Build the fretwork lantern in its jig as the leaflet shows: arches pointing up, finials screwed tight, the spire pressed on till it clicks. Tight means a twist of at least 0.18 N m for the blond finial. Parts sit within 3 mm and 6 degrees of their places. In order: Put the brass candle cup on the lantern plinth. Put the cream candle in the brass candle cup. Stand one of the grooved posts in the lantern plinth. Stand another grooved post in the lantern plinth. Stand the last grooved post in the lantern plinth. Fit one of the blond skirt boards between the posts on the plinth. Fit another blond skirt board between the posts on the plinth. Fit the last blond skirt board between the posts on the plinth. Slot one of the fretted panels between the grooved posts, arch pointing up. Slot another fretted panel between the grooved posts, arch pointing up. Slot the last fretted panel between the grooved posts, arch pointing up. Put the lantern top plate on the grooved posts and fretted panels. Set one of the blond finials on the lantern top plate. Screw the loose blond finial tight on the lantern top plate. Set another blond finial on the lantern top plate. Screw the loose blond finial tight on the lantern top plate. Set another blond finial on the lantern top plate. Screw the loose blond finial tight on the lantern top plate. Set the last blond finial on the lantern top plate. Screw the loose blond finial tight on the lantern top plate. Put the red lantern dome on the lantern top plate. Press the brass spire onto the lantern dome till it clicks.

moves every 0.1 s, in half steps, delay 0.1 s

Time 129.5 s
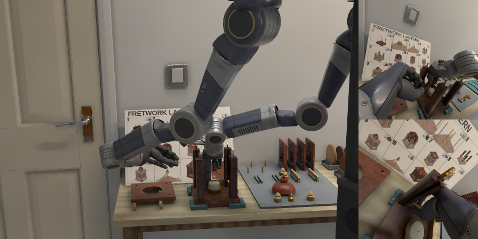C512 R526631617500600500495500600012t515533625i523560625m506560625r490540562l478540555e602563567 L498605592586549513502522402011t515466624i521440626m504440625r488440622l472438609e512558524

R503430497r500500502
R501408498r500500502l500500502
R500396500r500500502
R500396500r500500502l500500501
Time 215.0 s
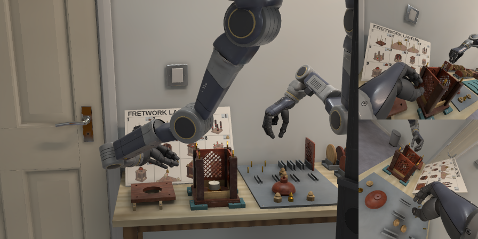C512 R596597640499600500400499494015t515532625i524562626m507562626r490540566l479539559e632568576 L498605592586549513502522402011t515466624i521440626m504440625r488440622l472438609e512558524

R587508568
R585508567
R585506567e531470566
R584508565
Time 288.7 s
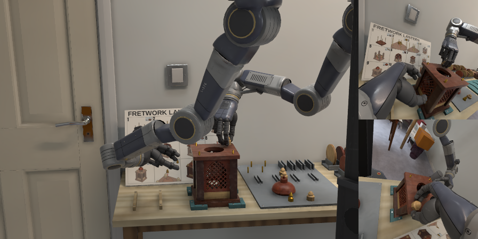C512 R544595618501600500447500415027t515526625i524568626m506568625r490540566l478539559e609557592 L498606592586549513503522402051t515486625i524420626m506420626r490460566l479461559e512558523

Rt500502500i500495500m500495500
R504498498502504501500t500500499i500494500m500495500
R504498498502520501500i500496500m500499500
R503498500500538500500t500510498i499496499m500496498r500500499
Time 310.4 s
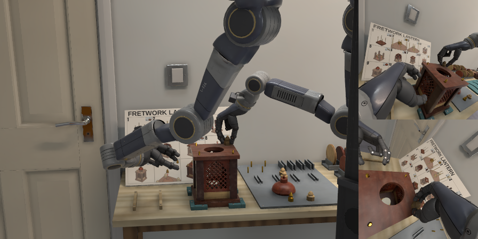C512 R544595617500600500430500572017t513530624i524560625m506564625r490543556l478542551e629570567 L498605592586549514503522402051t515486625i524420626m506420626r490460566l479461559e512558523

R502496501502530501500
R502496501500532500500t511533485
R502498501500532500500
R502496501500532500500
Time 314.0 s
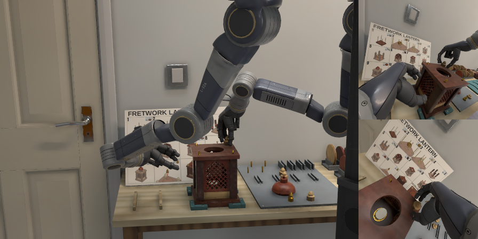C512 R544595618500600500473500596034t515522624i524571625m506572625r490541563l479540558e624569571 L498606592586549513503522402051t515486625i524420626m506420626r490460566l479461559e512558523

R501492498r500500502
R501470498500504500500
R503452503500502500500r500499501
R512462508500492500500
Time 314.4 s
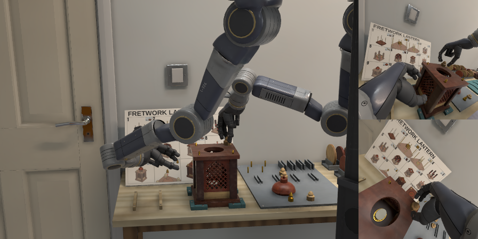C512 R544590618500600500474500597034t515522624i524571625m506572625r490540565l479539560e622568572 L498606592586549513503522402051t515486625i524420626m506420626r490460566l479461559e512558523

R522482511500484500500
R533504517500474500500
R542516525500466500500
R548524527502464501500
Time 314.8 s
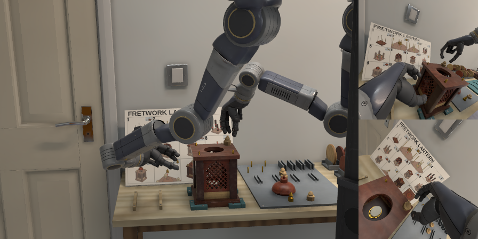C512 R550590622500600499457501590034t515522624i524571625m506572625r490540566l479540560e628570569 L498606592586549513503522402051t515486625i524420626m506420626r490460566l479461559e512558523

R549528528502464501500
R548530527500464500500
R546528526500464500500
R545528525502462501500
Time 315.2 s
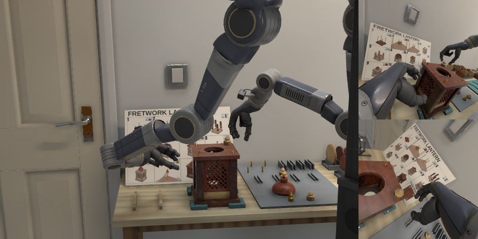C512 R560596628500600500434500575034t515522624i524571625m506572625r490540566l479540560e634571561 L498605592586549514503522402051t515486625i524420626m506420626r490460566l479461559e512558523

R546528523502462501500
R546530523500464500500
R546532523500464500500
R545530525500462500500
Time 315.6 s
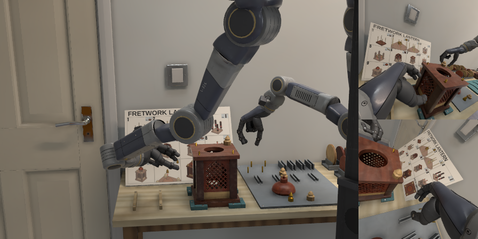C512 R569603633499600500416500554034t515522624i524571625m506572625r490540566l479540560e635571560 L498605592586549514503522402051t515486625i524420626m506420626r490460566l479461559e512558523

R545528525500462500500
R545528525501462498500
R547530524501462498500
R547530524502464501500
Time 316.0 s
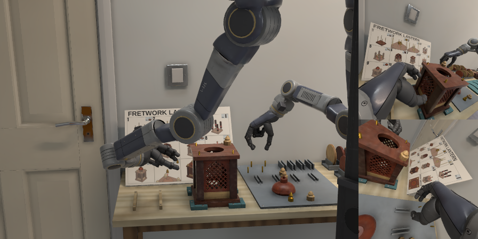C512 R579609639500600500404500528034t515522624i524571625m506572625r490540566l479540560e634570565 L498606593586549514503522402051t515486625i524420626m506420626r490460566l479461559e512558523

R546528523502464501500
R546528523500462500500
R546530526500462500500
R543530526500464500500
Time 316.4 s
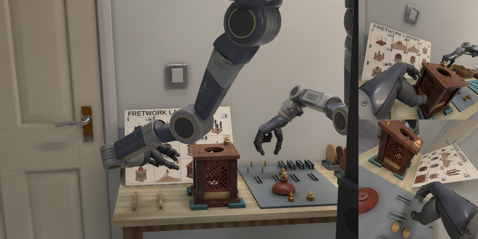C512 R589616644499600500400499500034t515522624i524571625m506572625r490540566l479540560e635568575 L498605592586549514503522402051t515486625i524420626m506420626r490460566l479461559e512558523

R543530526501464498500
R545532525501464498500
R544534522500464500500
R536536520500470500500
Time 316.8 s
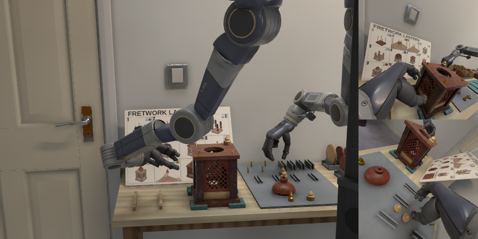C512 R598623650499600500404499473034t515522624i524571625m506572625r490540566l479540560e636564587 L498606593586549514503522402051t515486625i524420626m506420626r490460566l479461559e512558523

R524532515501478498500
R513518506501488498500
hold
hold
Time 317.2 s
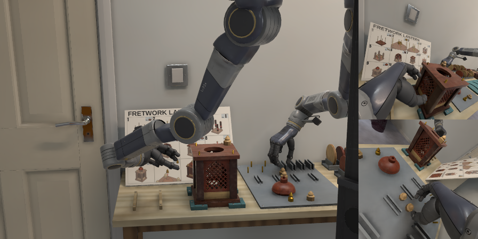C512 R601628653500600500407500463034t515522624i524571625m506572625r490540566l479540560e637561593 L498606593586549513503522402051t515486625i524420626m506420626r490460566l479461559e512558523

hold
hold
hold
R503512497500506500500
R504524495500512500500
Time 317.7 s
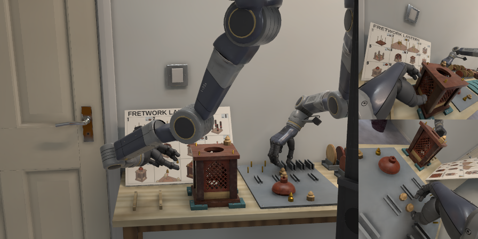C512 R601628652500600500407500464034t515522624i524571625m506572625r490540566l479540560e637561593 L498606593586549513503522402051t515486625i524420626m506420626r490460566l479461559e512558523

R503530497500512500500
R501530498500508500500
R501528498
R501524498
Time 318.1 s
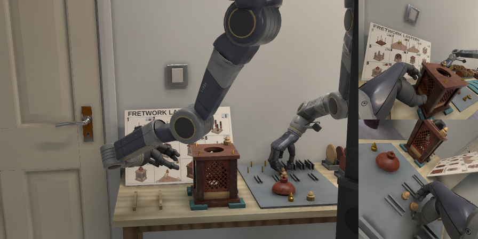C512 R602635652500600499404500471034t515522624i524571625m506572625r490540566l479540560e636561593 L498605593586549513503522402051t515486625i524420626m506420626r490460566l479461559e512558523

R501514498
hold
hold
Ri500501501
Ri500502501
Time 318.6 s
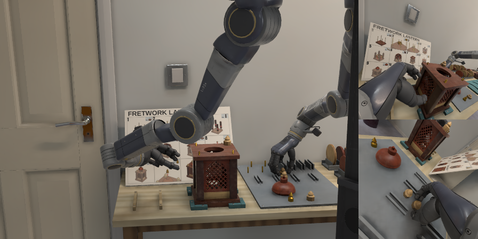C512 R602638652500600499404500471033t515522624i524570626m506572625r490540566l479540560e636560593 L498605593586549513503522402051t515486625i524420626m506420626r490460566l479461559e512558523

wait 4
R498498499
Ri499502500
R498498499
Ri500503500
hold
Rt500504500i500498500m500496500
Rt500505500i500496500
Rt500505500m500496500
Rt500504500i500496500m500496500
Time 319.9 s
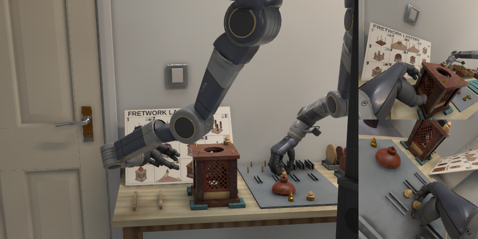C512 R601638652500600500404500471026t515526624i523567625m506568625r490540566l479540560e636560594 L498606593586549513503522402051t515486625i524420626m506420626r490460566l479461559e512558523

Rt500504500i500496500m500496500
Rt500504500i500496500m500496500
Rt500499500i500501500m500498500
Rt501507498i500497499m500498499r500500499l500500499
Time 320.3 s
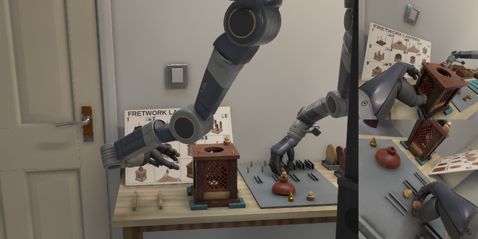C512 R601638652500600500404500471021t515528625i524564626m506565625r490540566l479540560e636560594 L498605593586549513503522402051t515486625i524420626m506420626r490460566l479461559e512558523

R500500497t501515495i499493498m500494497r500500497l500500497
hold
Ri499493498r500500497l501500497
Rt501513497r500500497l501500498
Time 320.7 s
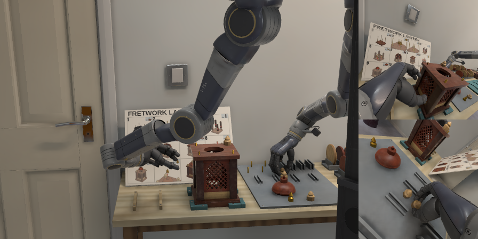C512 R601638652500600500404500471018t515530624i524564625m506564625r490540563l479540557e636560594 L498606593586549513503522402051t515486625i524420626m506420626r490460566l479461559e512558523

R501494498m500494498r500500497l501500498
R498470496r500500497l500500498
R495444490500502500500
R484424476500508500500r500501497l500500498
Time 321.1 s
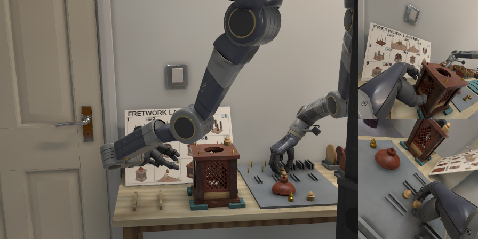C512 R601634652500600500404500471018t515530624i524564625m506564625r491540560l479540554e636562590 L498606593586549513503522402051t515486625i524420626m506420626r490460566l479461559e512558523

R468416460500516500500t502515496i498492498m500493498l500501498
R453424444500522500500t502517494i498491497m500492497
R443436434500524500500t502518494i498490497m499491497r499501499l500501499
R437444426499528502500l500501499
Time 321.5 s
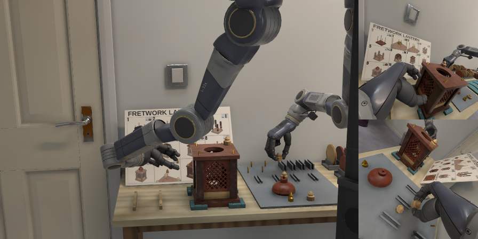C512 R593617643500600500401500483018t515531624i524564625m506564625r491541557l479541552e635568575 L498605592586549513503522402051t515486625i524420626m506420626r490460566l479461559e512558523

R433450425499530502500m500491496r499501499
R433456425499530502500r500502499l500501499
R433456425500530500500
R434456423500530500500
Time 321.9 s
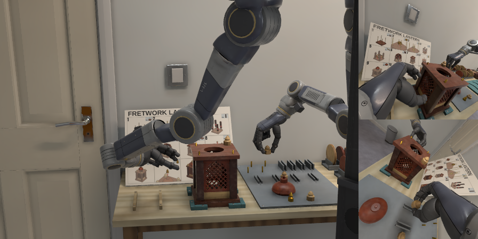C512 R579607627500600500400500506018t515531624i524564625m506564625r490542556l478542551e635571559 L498606592586549513503522402051t515486625i524420626m506420626r490460566l479461559e512558523

R434454423499530502500
R434450423499530502500
R432446422499528502500
R432448422499528502500
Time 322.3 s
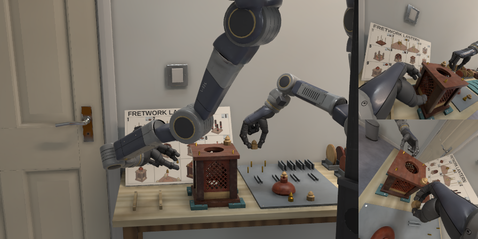C512 R564596610500600500404500528018t515531624i524564625m506564625r490543556l478542551e638571551 L498605592586549513503522402051t515486625i524420626m506420626r490460566l479461559e512558523

R437456423499530502500
R439468427499530502500
R444484437499526502500
R460504458500518500500
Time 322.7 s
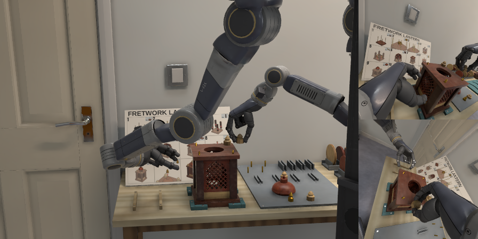C512 R549588594499600500412499547018t515531624i524564625m506564625r490543556l478542551e637571556 L498605592586549513503522402051t515486625i524420626m506420626r490460566l479461559e511558523

R480520478500510500500
R495518490t501515495i499491497m500493497
Rt501512496i499493498m500494498
hold
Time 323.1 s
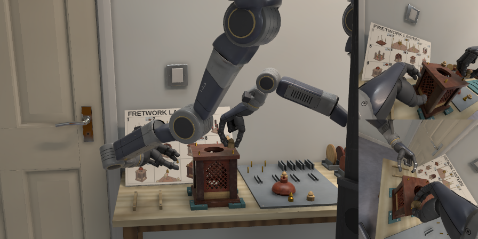C512 R545591590499600500415499553018t515531624i524564625m506564625r490543556l478542551e637571557 L498606592586549513503522402051t515486625i524420626m506420626r490460566l479461559e512558523

hold
hold
hold
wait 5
R506502500
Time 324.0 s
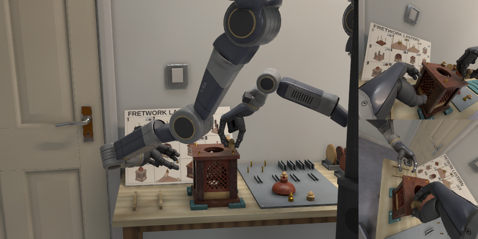C512 R545591590499600500415499553018t515530624i524564625m506564625r490543556l478542551e637571556 L498605592586549513503522402051t515486625i524420626m506420626r490460566l479461559e512558523

R510504501
R512506502
R507508501
R504510501
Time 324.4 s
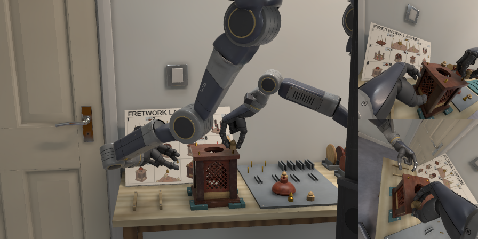C512 R546592590499600500415499553018t515530624i524564625m506564625r490543556l478542551e638571554 L498605592586549513503522402051t515486625i524420626m506420626r490460566l479461559e512558523

R503512503
R503510500
R503498500t501515496i499493498
Rt501516496i499492498m500494498
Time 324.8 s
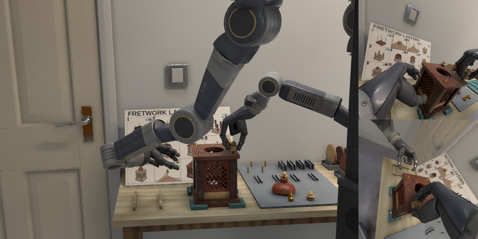C512 R547593590499600500415499553018t515530624i524563625m506563625r490543556l478542551e638571554 L498605592586549514503522402051t515486625i524420626m506420626r490460566l479461559e511558523

hold
Rm500493497
Rt502516495
hold
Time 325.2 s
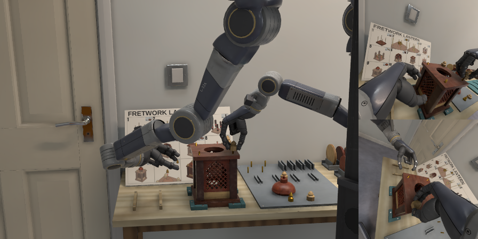C512 R546593591499600500415499553018t515530624i524563625m506564625r490543556l478542551e638571554 L498605592586549513503522402051t515486625i524420626m506420626r490460566l479461559e512558523

hold
R502502501t502512497i498493498m500494498
R500502503
R499502502t502514496
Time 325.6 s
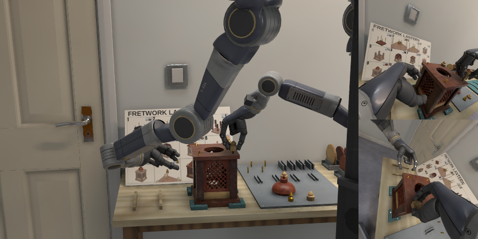C512 R546593591499600500415499553018t515530624i524563625m506563625r490543556l478542551e638571554 L498605592586549513503522402051t515486625i524420626m506420626r490460566l479461559e512558523

R497502500t502516495i498492497m500493497
R498502496t502518494i498491497
R501502490t502519494m499492497
R505502491
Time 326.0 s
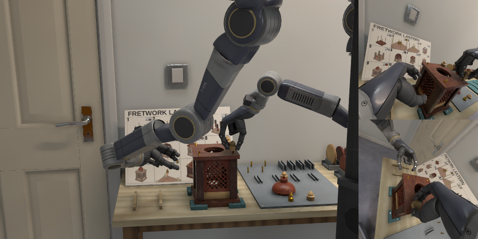C512 R546593591499600500415499553018t515531624i524563625m506563625r490543556l478542551e638571555 L498606593586549513503522402051t515486625i524420626m506420626r490460566l479461559e511558523

R509502492m500492497
R511502499
R512500502
R510500506
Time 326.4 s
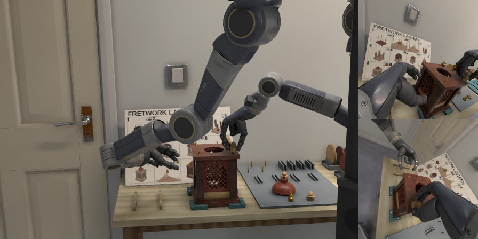C512 R547593590499600500415499553018t516532624i524565625m506564625r490543556l478542551e639571553 L498606592586549514503522402051t515486625i524420626m506420626r490460566l479461559e512558523

R506500508t501517494i498488496m500491496
R502500510
R498500509
R495498506
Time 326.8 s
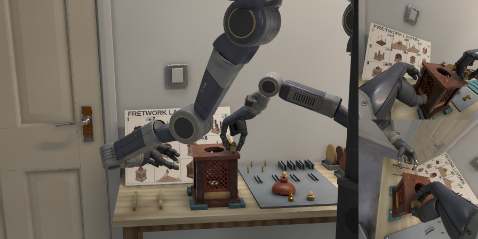C512 R546594591499600500415499553018t517530624i524563625m506563624r490543556l478542551e638571554 L498605592586549514503522402051t515486625i524420626m506420626r490460566l479461559e512558523

R494498500t499519494i498490497m500493497
R497498497
R501498496
R504500498
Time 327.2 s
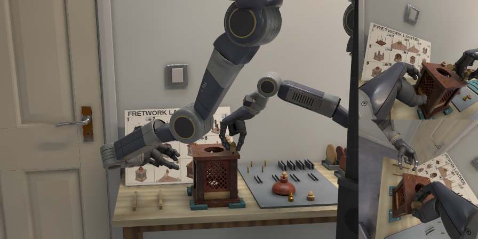C512 R546593590499600500415499553018t514530624i524563625m506563624r490543556l478542551e638571555 L498606593586549513503522402051t515486625i524420626m506420626r490460566l479461559e511558523

R506502502
R506502502
R504502501t503519494i498492498
hold
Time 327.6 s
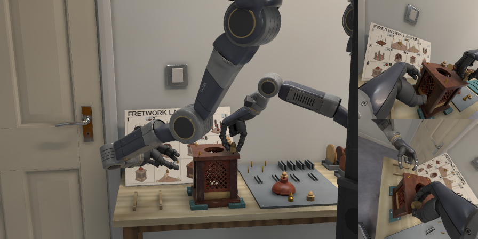C512 R546594590499600500415499553018t514530624i524563625m506563624r490543556l478542551e638571554 L498605592586549514503522402051t515486625i524420626m506420626r490460566l479461559e511558523

hold
hold
hold
R503504503i498490497
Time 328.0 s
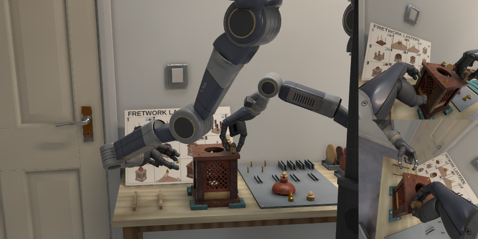C512 R546594590499600500415499553018t516530624i524564625m506563624r490543556l478542551e638571554 L498605592586549514503522402051t515486625i524420626m506420626r490460566l479461559e511558523

R504508501
R504510501
R504508501
R506508502
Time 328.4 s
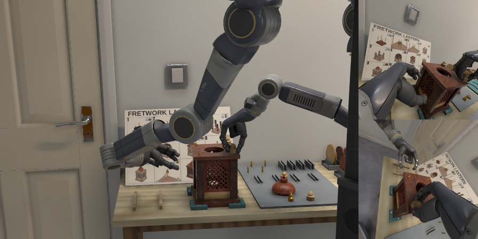C512 R546595590499600500415499553017t516531624i524564625m506563624r490543556l478542551e639571553 L498605592586549514503522402051t515486625i524420626m506420626r490460566l479461559e511558523

hold
R502500501t499518494
hold
hold
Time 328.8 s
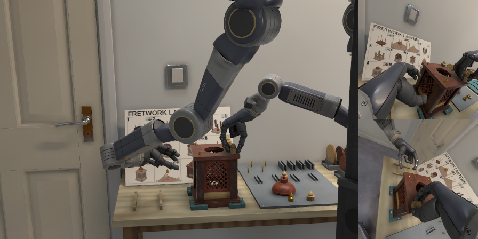C512 R546595590499600500415499553018t516530624i524564625m506563624r490543556l478542551e639571553 L498606592586549514503522402051t515486625i524420626m506420626r490460566l479461559e511558523

hold
hold
hold
R504500501500508500500t500519494
R503500500500518500500t500520493i498489496
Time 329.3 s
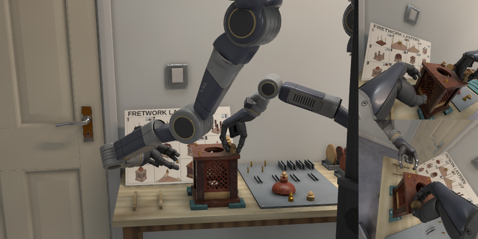C512 R546595590499600500416499555018t516530624i524564625m506563624r490543556l478542551e639571553 L498605592586549514503522402051t515486625i524420626m506420626r490460566l479461559e511558523

R501500498501520498500
R503500497501524498500
R504500498498546499500
R504500498498568499500
